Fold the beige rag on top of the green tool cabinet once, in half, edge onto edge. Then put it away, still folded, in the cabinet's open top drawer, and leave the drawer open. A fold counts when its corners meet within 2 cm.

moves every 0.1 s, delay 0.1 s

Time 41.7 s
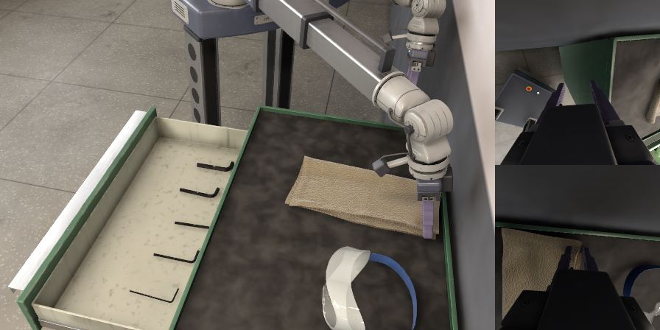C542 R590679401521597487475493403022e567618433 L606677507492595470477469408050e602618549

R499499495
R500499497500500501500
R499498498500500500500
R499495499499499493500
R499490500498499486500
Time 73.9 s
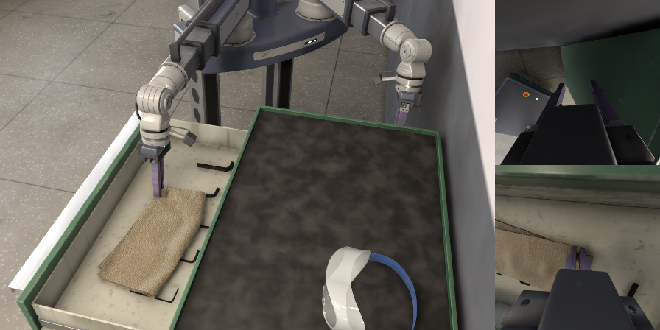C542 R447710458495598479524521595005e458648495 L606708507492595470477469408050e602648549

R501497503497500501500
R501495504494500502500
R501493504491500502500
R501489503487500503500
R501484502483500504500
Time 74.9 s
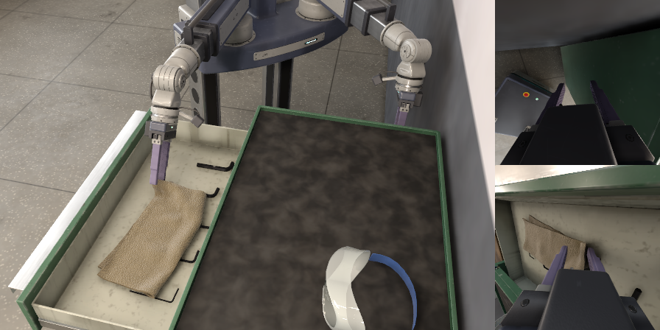C542 R447700458484583446520556580039e465648516 L606708507492595470477469408050e602648549

R486498456505506511500
R483504450510506509500
R483506451512506507500
R483507452513506506500
R484507453515506505500
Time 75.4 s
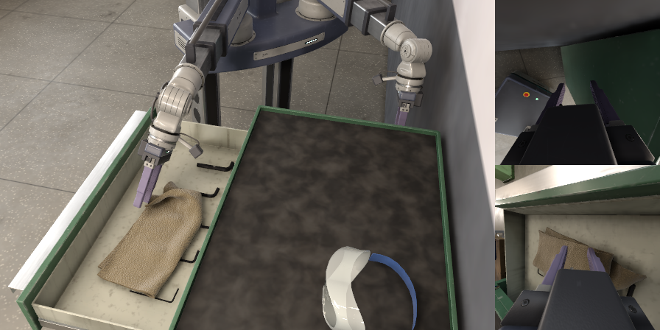C542 R440700437464582456518552583039e467648489 L606708507492595470477469408050e602648549

R484507453516506504500
R485507454517506502500
R485506456518506501500
R486504459518506500500
R487502463518506499500
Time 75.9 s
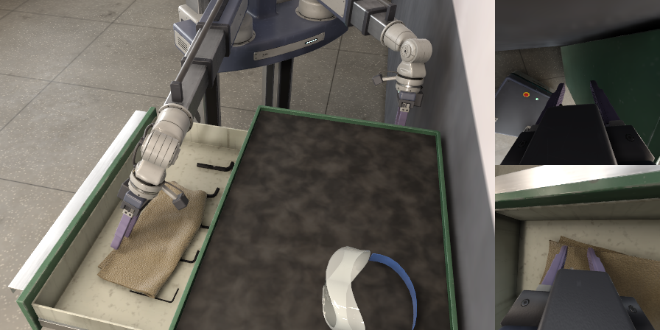C542 R432704413457589485525528593039e463648448 L606708507492595470477469408050e602648549

R489501468517506498500
R492500477515505497500
R495499485511503497500
R498498493506502498500
hold
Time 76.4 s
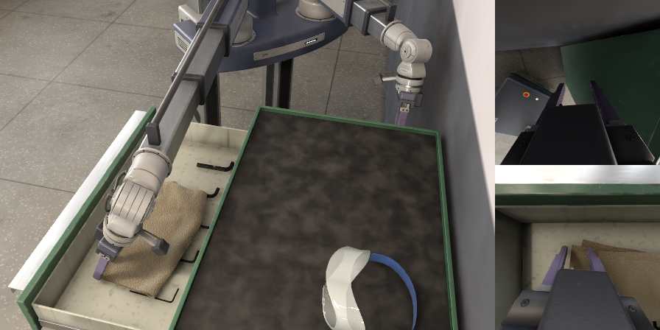C542 R426705399460591513534501594039e456648415 L606708507492595470477469408050e602648549

hold
hold
hold
R499504501498500494500
R499508502496500489500
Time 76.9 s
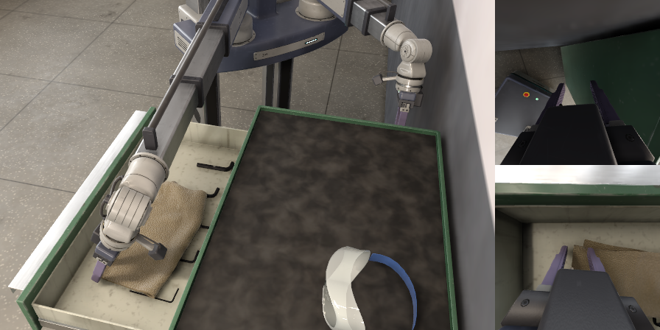C542 R426705398460591515535499594039e456648413 L606708507492595470477469408050e602648549

R497510503495500485500
R499509503495500483500
R499508502495500482500
R500505501495500483500
R500502501495500485500
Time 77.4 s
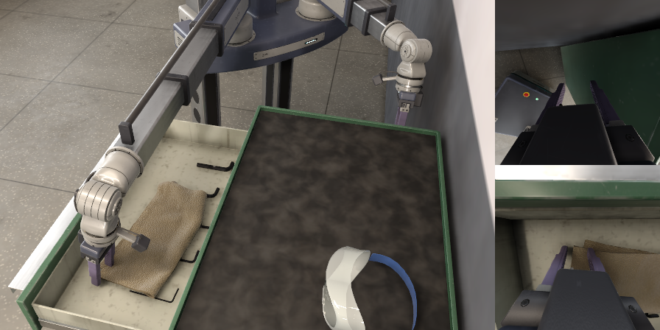C542 R425710399484598508534498594039e442648418 L606708507492595470477469408050e602648549

R500500501496500488497
R501499501498500493500
R501499502
R501499502499500500497
R502499504
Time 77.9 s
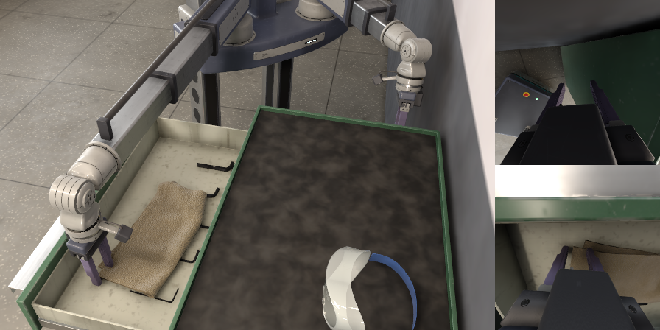C542 R426711399501600504534496594036e432648421 L606708507492595470477469408050e602648549

R502499505500500500497
R502499505
R502499505500500501497
R502499506
R502499505499500501497
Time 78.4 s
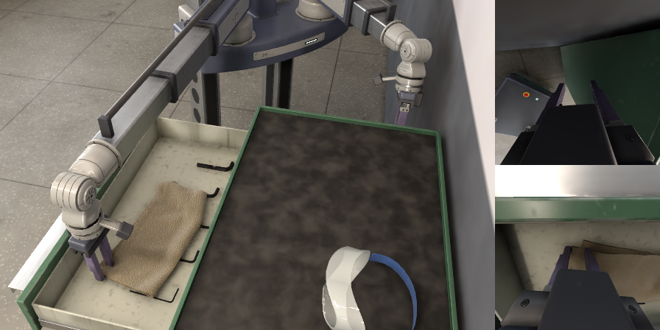C542 R426711401502600504534496594027e433648423 L606708507492595470477469408050e602648549

hold
R501499502500500500497
hold
R500499498498500501497
R498499494496500502500
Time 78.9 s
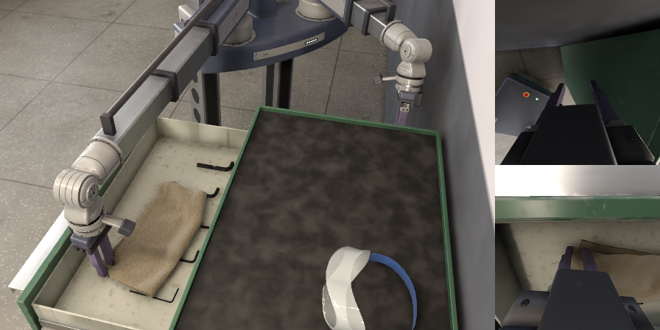C542 R427711403502600503534496594021e433648424 L606708507492595470477469408050e602648549

R496499487494500503497
R494499483493500503500
R494499483494500503497
R495499486495500504500
R497499491499500510497
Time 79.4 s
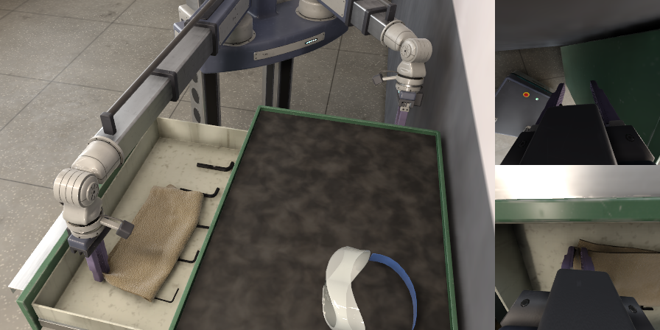C542 R425710398499600495534505594013e433648424 L606708507492595470477469408050e602648549

R499497495502500516500
R500494498505501519497
R500491501506501520500
R499487503506501520497
R499483503506501520500
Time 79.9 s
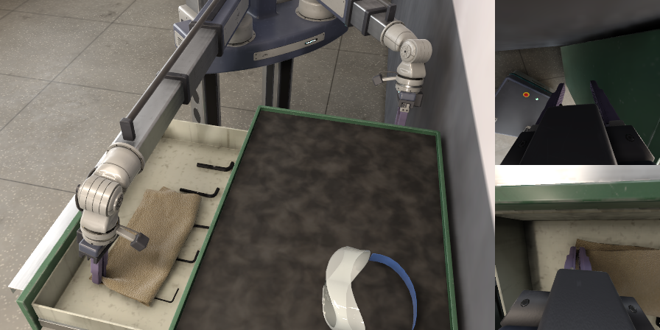C542 R424709396476597500533508594006e445648420 L606708507492595470477469408050e602648549

R498481504506501519500
R498482505506501516500
R496489505
R495498505500500500507
R495507505498500492500
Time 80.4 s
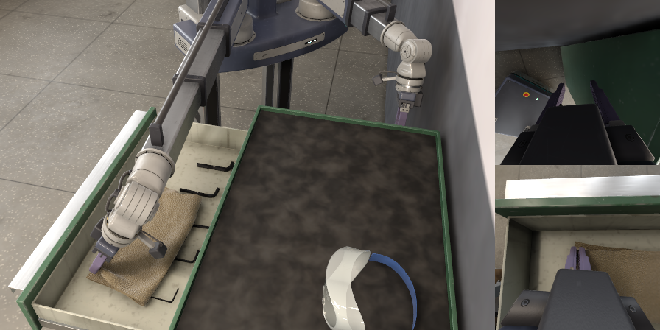C542 R423702398450586509532508594004e458648417 L606708507492595470477469408050e602648549

R498512505497500486500
R500512504497500484507
R501510505497500485500
R502506506498500488500
R503503506499500492500
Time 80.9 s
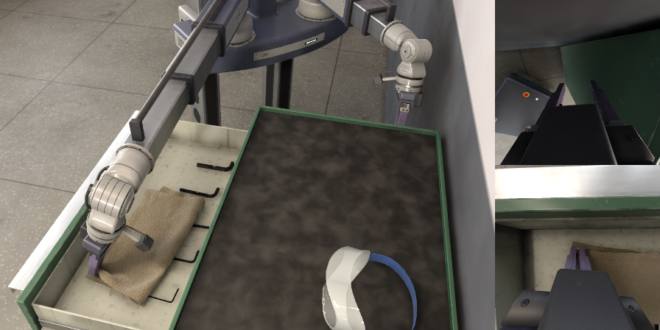C542 R422708400469595506534506594005e447648421 L606708507492595470477469408050e602648549

R503501506500500495500
R502500505
R501499503500500499500
hold
R501498501
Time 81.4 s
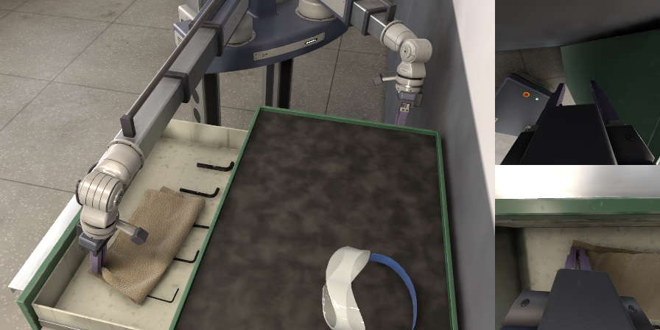C542 R422709402477597505534503594005e443648423 L606708507492595470477469408050e602648549

hold
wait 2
R501494502502500507500
R501489502505500514500
R502485503506500517500
R500483503506501517500
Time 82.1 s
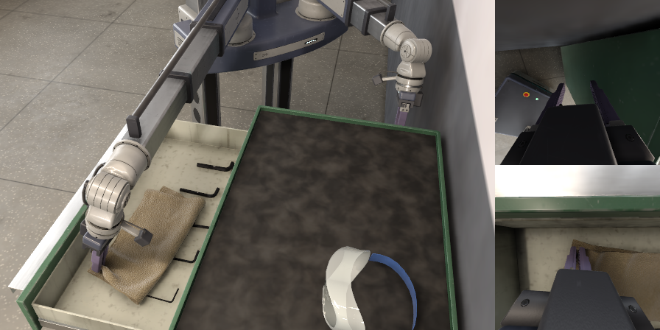C542 R423708402469595507533504594005e448648422 L606708507492595470477469408050e602648549

R500485505505500513500
R500489505503500508500
R500500506499500499500
R500509505496500490500
R499514505495500484500
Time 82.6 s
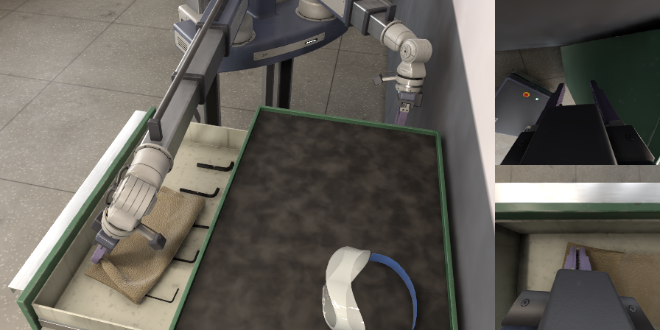C542 R423703404453587513533504594005e457648421 L606708507492595470477469408050e602648549

R500513504494500483500
R501509504495500486500
R502505503496500490500
hold
hold
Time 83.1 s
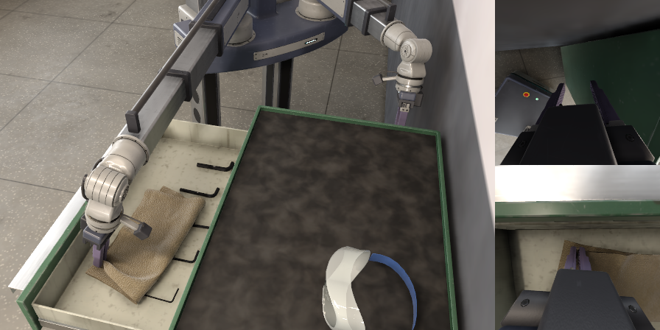C542 R423709406475597505534504594005e444648427 L606708507492595470477469408050e602648549

hold
R500495500503500507500
R500489499505500513500
R500485495506500517500
R500484492506500516500
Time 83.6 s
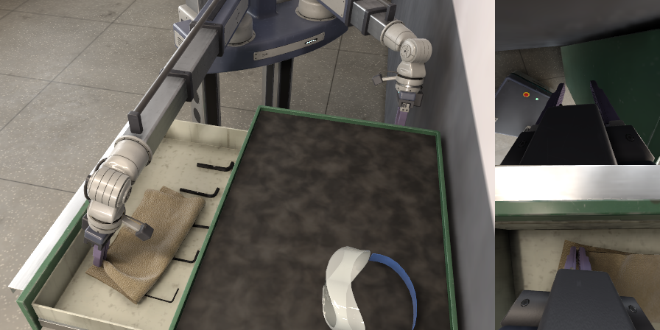C542 R423708405469595508534503594005e448648425 L606708507492595470477469408050e602648549

R500487490504500511500
R499493489
R499502490498500496500
R499510492496500489500
R499512494494500485500 L500499501
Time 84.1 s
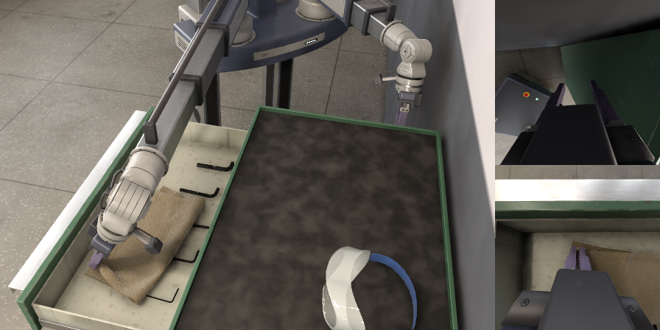C542 R422704400456589512533503594005e454648417 L606708507492595470477469408050e602648549

R499511496495500485500
R501507499496500488500
R501503502498500492500
R502500505
R501499508501500498500
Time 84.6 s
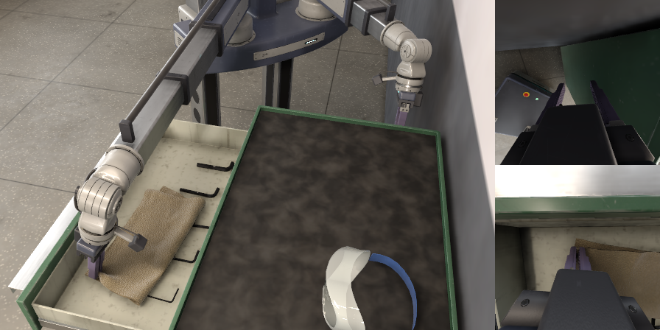C542 R422709399476597506534503594005e443648419 L606708507492595470477469408050e602648549

R501498510
R501498510501500500500
R501498510501500500500
R501498509
R500498507501500500500
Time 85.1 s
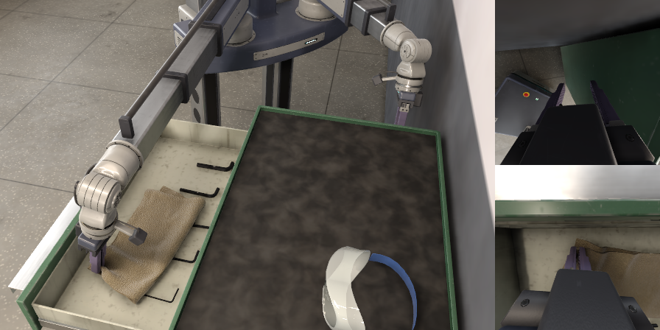C542 R422709403478597507534501594005e443648423 L606708507492595470477469408050e602648549

R500498506
hold
hold
hold
hold
R501499501499500500500 L492499505500506500500
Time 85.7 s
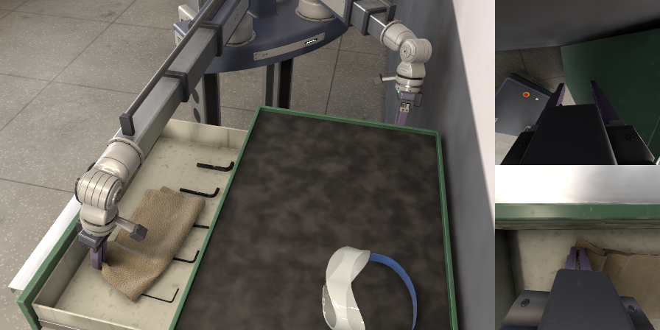C542 R422709405478597508534500594005e443648424 L606708507492595470477469408050e602648549

R501499501497500499500 L482499510500512500500
R501499501496500499500 L472498514499516501500
R500499501495500500500 L467498516498519501500
R500499501495499500500 L465498516498520501500
R500499500494499500500 L465497515498521501500
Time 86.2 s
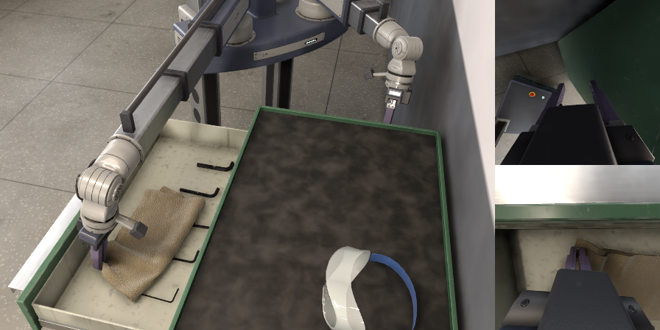C542 R422709405478598503534504594005e443648427 L596707511486595471460468414050e597648553

R501498500494499500500 L464497514497520502500
R501498500493499500500 L464496513497520502500
R501498500493499500500 L463496512496520502500
R501497500493500500500 L463496511496520502497
R501497499492500500500 L463495510495520502500
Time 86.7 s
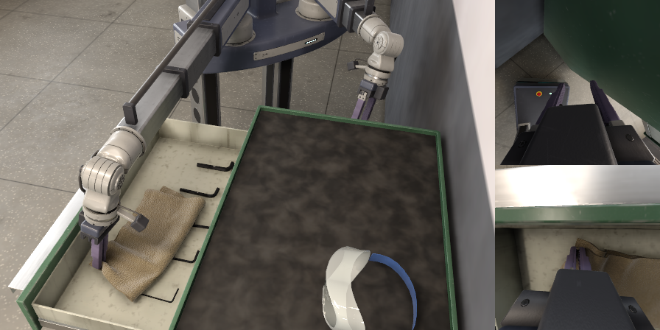C542 R422709405479597492532514594005e442648434 L578706518474593473433463435050e587648559

R501496499492499499500 L463495509494519502500
R501496499492499499500 L462495509493520501500
R501495499492499500500 L461495508493519501500
R501495499492499500500 L462494507493519502500
R501495499492499500500 L461494506492519502500
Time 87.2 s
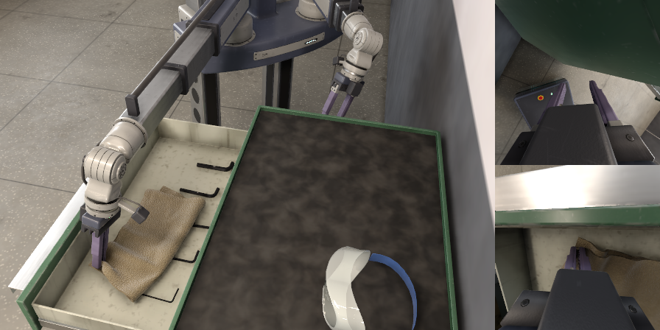C542 R422708404480596480532526591005e442648441 L558704522464590475417457466047e577648563

R501494499492499500500 L461493506492519502500
R502493499492499500500 L460493506491518502500
R501492499492499500500 L459491505491518503500
R501492499491499500500 L457490505490518503500
R501491498491499500500 L454489504489517505500
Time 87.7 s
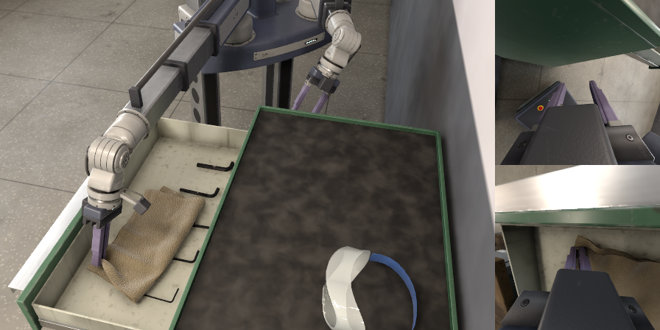C542 R423706403480592466530538587005e443648448 L538701525453585476412452500047e566648565

R502490498490499500500 L453487504489516506500
R501490499491499500500 L451484503488515507500
R501489499491499500500 L450481502488514508500
R501489499491499500500 L449479500487513509500
R502488498491499500500 L451477498486512510497
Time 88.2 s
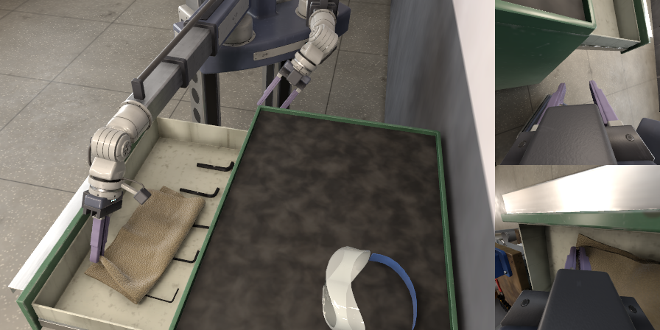C542 R423702402481586452529551581005e443648456 L513695527439575475422448534047e555648567

R502489499491499500500 L453477496484510509500
R501489499492499500500 L456477493483509507500
R501489500493499500500 L462481490482507504500
R501491500494500500500 L470485486481505500500
R501493500495500500500 L479490483481502496500
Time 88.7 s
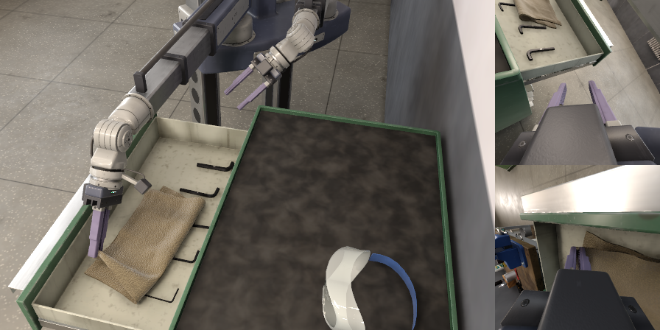C542 R423697401482578440528562573005e443648462 L490685524426559469436452560044e543648568

R501495500 L487494481481501493500
L493497479482499490500
L497498478483498489500
L500499479484497488500
L502498479484497487500
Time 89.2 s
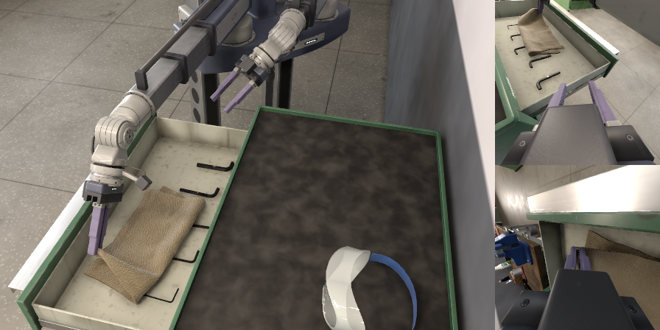C542 R423696401482576437528565571005e443648464 L483683514433556451433482572044e534648568

L503497479485497487500
L503496478485497486500
L500496477486497486500
L495497476488498485500
L481506475496501487500
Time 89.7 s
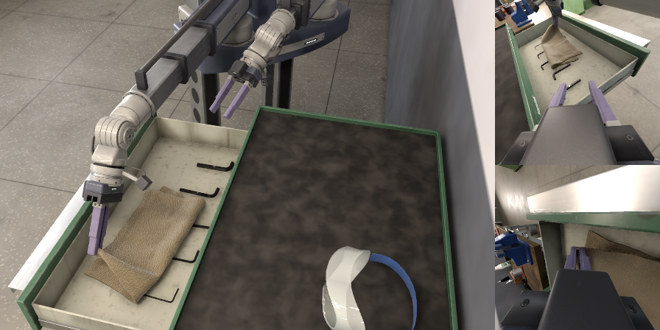C542 R423696401482576437528565571005e443648464 L483682503448554434430517569044e526648567

L469516475504503490497
R500498500 L463524476512505493500
L466526480517506495500
L469526481519507496500
L471523479519508497500
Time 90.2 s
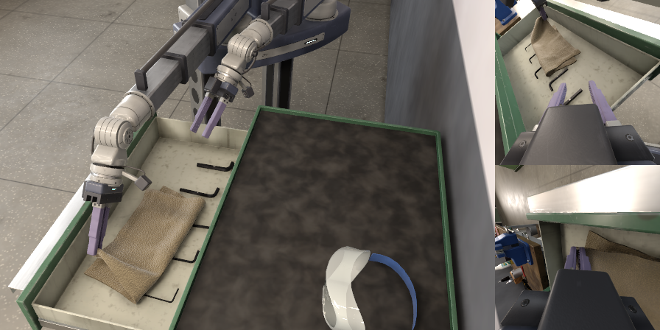C542 R423696401482576437528565571005e443648464 L469691491455568442438522575041e510648549

L470517473516512498500
L469510468513515499500
L470504467508518500500
L473501467504519500500
L478500469501520499500
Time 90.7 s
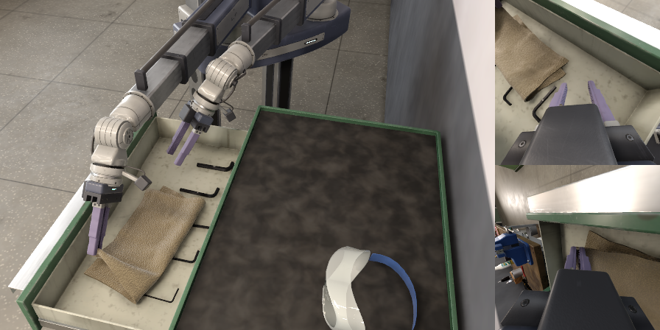C542 R423696401482576437528565571005e443648464 L453699477448581471456504590041e498648517

L482501471501520497497
L486503475501521496500
L488504479501520496500
L489503483502520496500
L489502487502519496500
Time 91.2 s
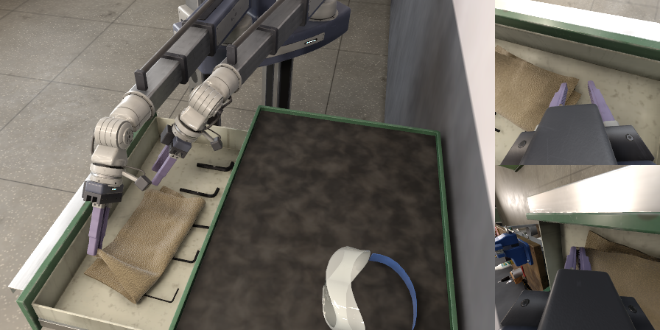C542 R423696401482576437528565571005e443648464 L444701463445583492490503599038e489648490

L492501490502516497500
L494500494501513498500
hold
L499498500500503500500
hold
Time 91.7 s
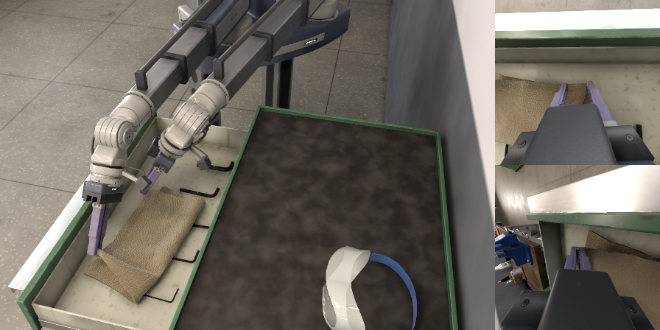C542 R423696401482576437528565571005e443648464 L440702458449586508515500599038e483648476

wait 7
R501498501
L501499501
R501499501 L501500501
R501500500 L500501501
R501501500 L500501500
R501501500 L501501500
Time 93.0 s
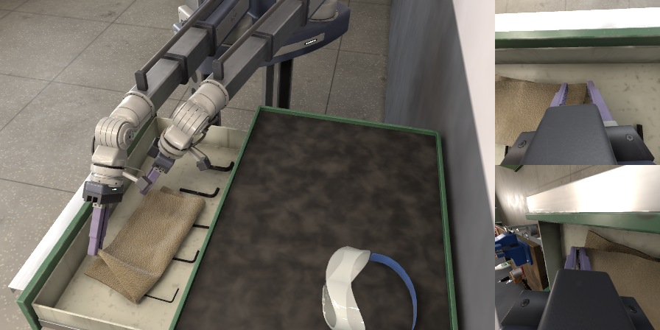C542 R423696401482576437528565571005e443649464 L440703458449586508516500599038e483649476

R501501501 L501502500
R501502501 L501503501
R500502501 L500503501
R500502501 L501503501
R500502501 L501503500
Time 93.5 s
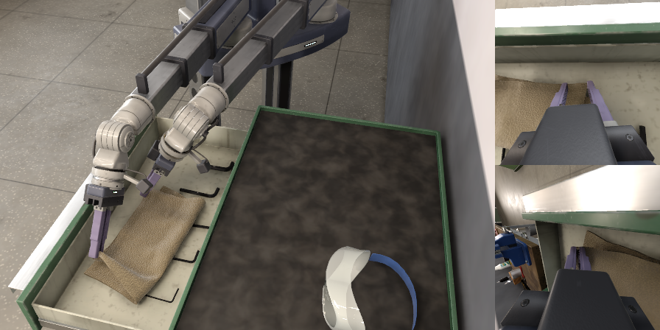C542 R423698401482576437528565571005e443651464 L440705458449586508516500599038e483651476

R501503500 L501504500
R501503500 L500504501
R501503500 L500504501
R501503501 L501503501
R501503501 L501504500
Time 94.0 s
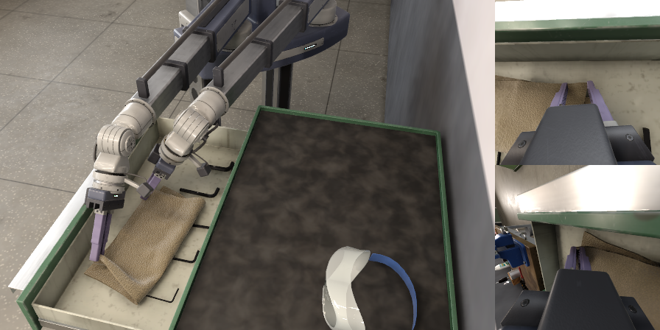C542 R423701401482576437528565571005e443653464 L440707458449586508516500599038e483653476

R501503501 L501504500
R500503501 L500504501
R500503500 L500503501
R500502500 L501503501
R501502500 L501503500
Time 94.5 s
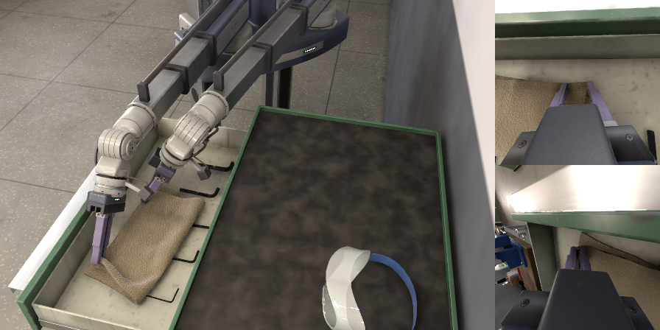C542 R423704401482576437528565571005e443656464 L440710458449586508516500599038e483656476

R500497500e499499500 L500498500e499499499
R500497500
hold
L501499501
hold
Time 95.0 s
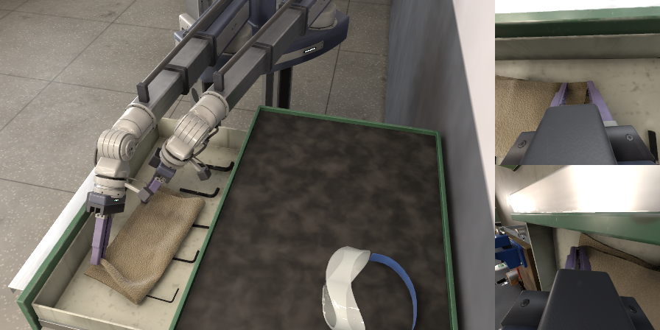C542 R423704401482576437528565571005e443656464 L440710458449585508516501599038e483656476

L500499500500500500497
L500498499
L499498498
L499498497500500500497
L499498496
L500498496499500500497
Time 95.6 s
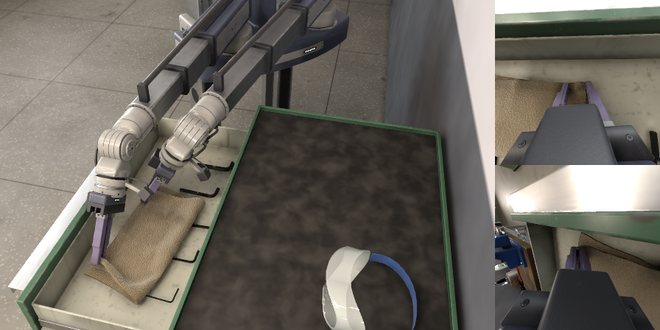C542 R423704401482576437528565571005e443656464 L439710457449585508516501599032e483656475

L500498495498500501500
R501498501 L500498495498500501497
L500498495498499500500
L500499497498499500497
L500498499498499500500
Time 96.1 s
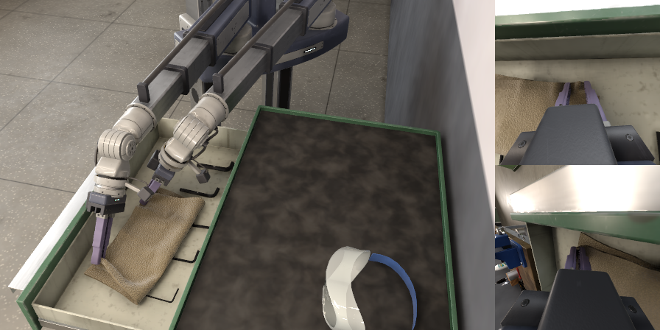C542 R423704401482576437528565571005e443656464 L439710455448585505516503599026e483656474

L500498499499500500497
L501498499497500501500
R501497501499500500500 L501497500493499502497
R501496501498500500500 L503495501489497503500
R501494502497500499500 L504492502486496503497
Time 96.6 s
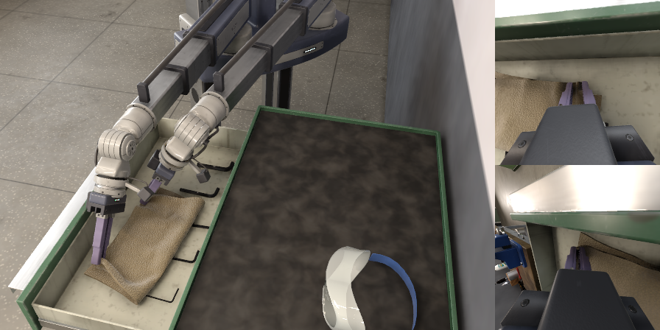C542 R423704401482576437528565571005e443656465 L439710454447585500515509599017e483656477

R500494501497500499500 L505491502484496503500
R501494502497500499500 L505489502483496503497
R501493502496499499500 L506488501483496503500
R501492502496499499500 L507487501484495502497
R501492501496500499500 L509487502484495500500
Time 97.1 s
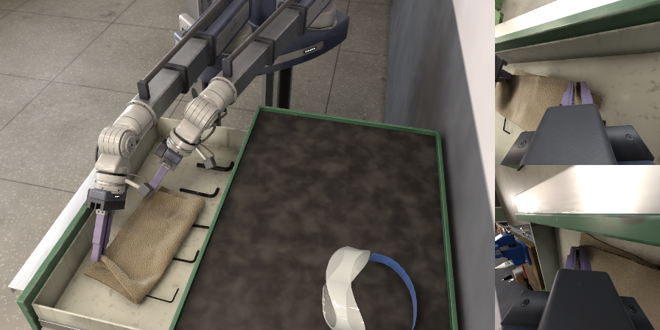C542 R423702402484573433529568567005e442656467 L441706454444579474507535593011e488656493

R502491501496500499500 L510485502484495499497
R503490502494499499500 L511485501483495498500
R503489503493499499500 L512484500483495498500
R503488504493499499500 L513483501484495497500
R505486504492499499500 L514483501484495497500
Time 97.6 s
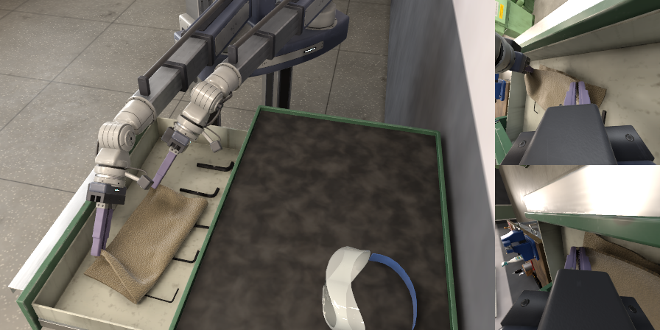C542 R424698403486567427529573562005e442656472 L446699454448569449501560580004e490656509

R506483503491499499500 L515482500485495496507
R509481503490500498500 L518483499485495495500
R507486502493500499500 L515488500490497495500
R499501502502501500500 L503500502501501499500
R491515502510502502500 L493511503510505502500
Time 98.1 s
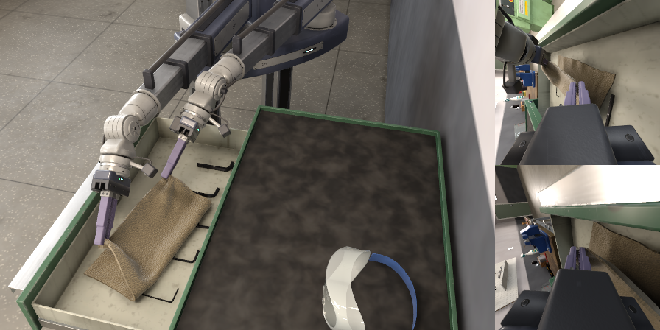C542 R427692404488556418531580551005e444656479 L453692454457557430500577563004e493656520

R489520502514503502500 L490517503515507502500
R492518502513503503500 L492516503515506501500
R495513502510503503500 L494512503513505501500
R497508501507502503500 L496509503509504501500
R499503501 L499504502505502501500
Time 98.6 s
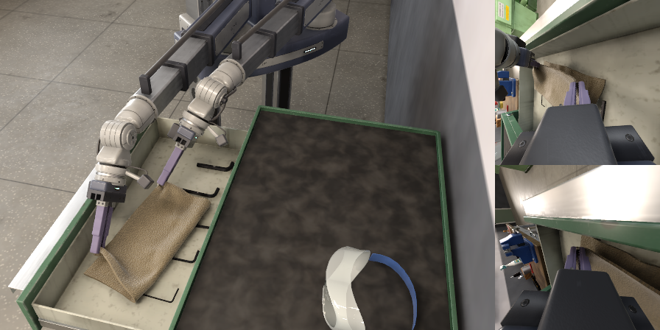C542 R423700405483570431530571564005e443656472 L449699456450569447504563578004e492656511

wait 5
L501498500500500500500
hold
hold
L500499501
hold
